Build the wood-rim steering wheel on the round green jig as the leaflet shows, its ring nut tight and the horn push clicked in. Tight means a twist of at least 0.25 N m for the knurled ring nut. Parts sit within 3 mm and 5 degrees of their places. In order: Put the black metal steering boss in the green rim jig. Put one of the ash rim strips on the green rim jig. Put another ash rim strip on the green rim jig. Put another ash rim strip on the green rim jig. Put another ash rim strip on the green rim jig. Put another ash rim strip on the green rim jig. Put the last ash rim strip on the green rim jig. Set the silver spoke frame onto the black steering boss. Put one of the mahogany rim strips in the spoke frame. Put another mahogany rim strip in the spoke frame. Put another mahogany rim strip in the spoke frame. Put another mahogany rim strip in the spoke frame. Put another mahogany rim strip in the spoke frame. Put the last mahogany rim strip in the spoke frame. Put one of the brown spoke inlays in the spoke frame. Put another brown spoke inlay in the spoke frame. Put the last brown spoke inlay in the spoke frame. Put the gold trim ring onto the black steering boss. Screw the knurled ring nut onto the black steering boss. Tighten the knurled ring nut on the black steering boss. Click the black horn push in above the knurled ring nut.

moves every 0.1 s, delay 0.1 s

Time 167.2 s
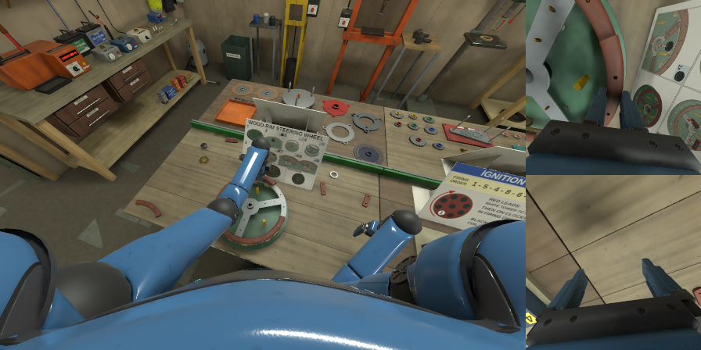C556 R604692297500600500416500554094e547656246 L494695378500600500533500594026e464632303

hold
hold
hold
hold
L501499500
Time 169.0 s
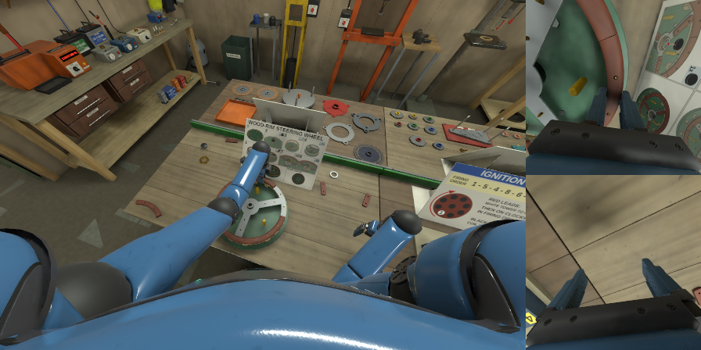C556 R605692297500600500416500554094e547656247 L494700378500600500534500594026e465632304

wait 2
L500500500
hold
L499500500500500500515
hold
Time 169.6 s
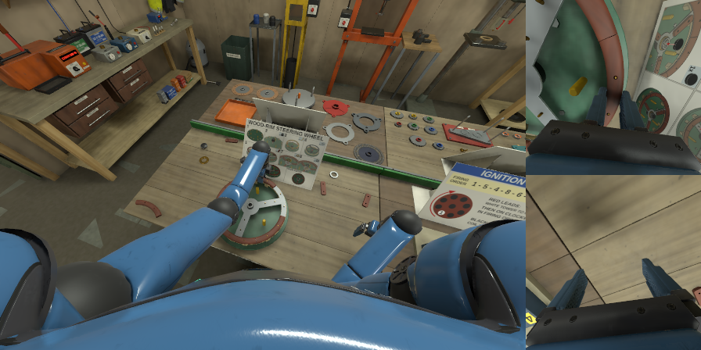C556 R604692297500600500416500554094e547656246 L494700378500600500533500594026e465632304

hold
hold
hold
L500500500
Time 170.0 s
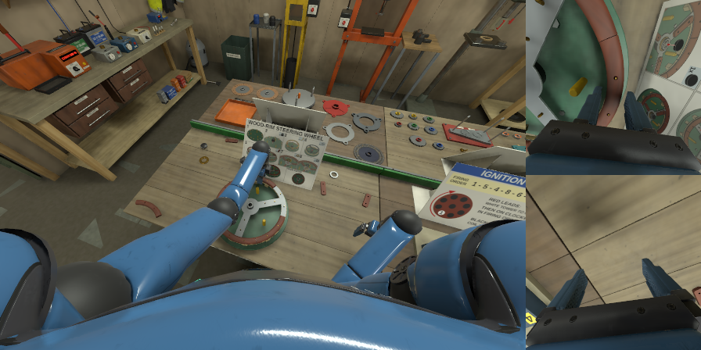C556 R605692297500600500416500554094e547656246 L494700378500600500533500594041e465632304

L500498500
L499488500
L495479499
L481480496500501500500
